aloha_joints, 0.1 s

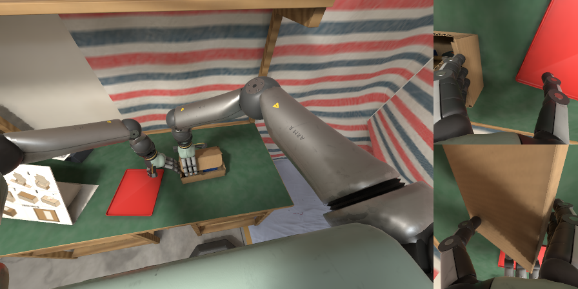R joints 94 -6 -123 69 -58 10 -13, 573 55 853, 10 1 -100, -99 -4 -10, 114, tips 0 -52 145, 23 79 144, 0 80 145, -23 79 144. L joints 88 36 -114 91 -59 1 56, 543 190 824, 1 -11 -99, -3 99 -11, 126, tips 0 73 145, 23 -73 146, 0 -72 146, -23 -72 146. Torso joints 764. Base. Head -10 50. Camera 130 -12 1486, 63 -11 -77, -17 -99 0
[1.531, 0.621, -1.987, 1.580, -1.035, 0.021, 0.985, 1.00, 0.000, 0.073, 0.145, 0.023, -0.073, 0.146, 0.000, -0.072, 0.146, -0.023, -0.072, 0.146, 1.648, -0.111, -2.140, 1.211, -1.018, 0.168, -0.233, 0.91, 0.000, -0.052, 0.145, 0.023, 0.079, 0.144, 0.000, 0.080, 0.145, -0.023, 0.079, 0.144, 0.764, 0.000, 0.000, 0.000, -0.173, 0.873]

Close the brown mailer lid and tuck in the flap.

[1.528, 0.601, -1.996, 1.569, -1.048, 0.012, 0.993, 0.89, 0.000, 0.072, 0.145, 0.023, -0.070, 0.147, 0.000, -0.068, 0.148, -0.023, -0.070, 0.148, 1.636, -0.126, -2.151, 1.160, -1.015, 0.196, -0.260, 0.88, 0.000, -0.051, 0.145, 0.023, 0.076, 0.145, 0.000, 0.079, 0.145, -0.023, 0.076, 0.145, 0.764, 0.000, 0.000, 0.000, -0.174, 0.873]
